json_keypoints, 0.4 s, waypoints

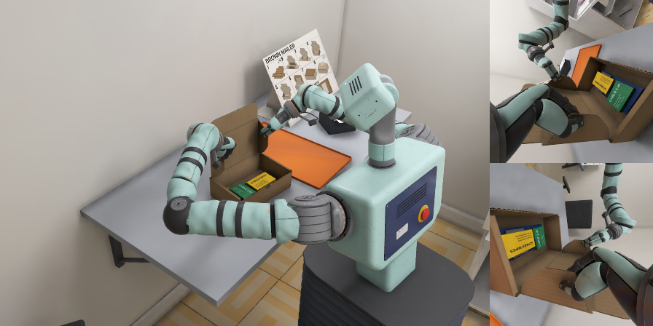R 557 -94 177, 62 17 -77, -17 98 9, 0, tips 14 28 102, 17 39 103, 4 38 102. L 551 96 177, 40 -11 -91, 6 99 -10, 0, tips 15 -27 103, 17 -37 103, 5 -38 102. Base. Camera -446 940 1098, 59 -56 -59, -68 -73 0
{"right": {"points": [482.8, -114.5, 269.0, 558.7, -103.5, 176.1, 555.3, -83.8, 177.8], "thumb": [14.5, 28.2, 102.4], "index": [17.1, 39.2, 102.9], "middle": [3.8, 37.6, 101.6]}, "left": {"points": [502.9, 109.9, 286.5, 551.4, 106.2, 176.3, 550.3, 86.3, 178.3], "thumb": [14.8, -27.4, 102.7], "index": [17.4, -37.2, 103.0], "middle": [4.9, -37.8, 101.8]}, "base": [0.0, 0.0, 0.000]}

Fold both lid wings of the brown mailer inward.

{"right": {"points": [480.5, -115.1, 264.4, 558.8, -102.9, 173.7, 555.8, -82.8, 176.1], "thumb": [13.2, 37.4, 99.8], "index": [16.2, 30.2, 99.7], "middle": [4.3, 35.8, 102.9]}, "left": {"points": [501.2, 112.5, 283.3, 550.6, 105.8, 173.7, 550.1, 86.0, 176.5], "thumb": [14.4, -34.6, 101.0], "index": [16.3, -30.4, 101.3], "middle": [4.1, -36.3, 103.8]}}
